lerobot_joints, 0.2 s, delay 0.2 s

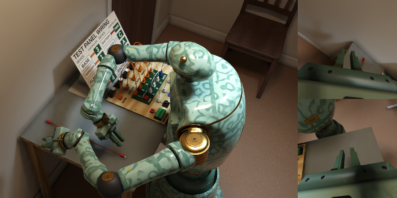R joints 93 10 -102 86 152 -87 112, 366 47 98, -63 26 -73, 38 92 -1, 19. L joints 96 32 -105 94 40 -51 -64, 681 96 125, 76 -26 -60, -5 -94 35, 19. Torso joints 228. Base. Camera 337 930 1433, -5 -65 -76, -100 -2 9
{"right_j1.pos": 93.4, "right_j2.pos": 10.5, "right_j3.pos": -102.4, "right_j4.pos": 85.5, "right_j5.pos": 151.6, "right_j6.pos": -86.9, "right_j7.pos": 112.5, "right_grip.pos": 17, "left_j1.pos": 95.8, "left_j2.pos": 31.8, "left_j3.pos": -104.8, "left_j4.pos": 93.8, "left_j5.pos": 40.2, "left_j6.pos": -50.7, "left_j7.pos": -63.7, "left_grip.pos": 17, "t1.pos": 227.9, "forward.pos": 0.0, "left.pos": 0.0, "turn_left.pos": 0.0}

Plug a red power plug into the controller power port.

{"right_j1.pos": 79.4, "right_j2.pos": 7.5, "right_j3.pos": -97.6, "right_j4.pos": 72.9, "right_j5.pos": 151.4, "right_j6.pos": -93.3, "right_j7.pos": 106.6, "right_grip.pos": 17, "left_j1.pos": 98.9, "left_j2.pos": 26.6, "left_j3.pos": -114.2, "left_j4.pos": 85.1, "left_j5.pos": 31.7, "left_j6.pos": -38.1, "left_j7.pos": -85.7, "left_grip.pos": 17, "t1.pos": 227.0, "forward.pos": 0.2, "left.pos": 0.1, "turn_left.pos": 0.0}
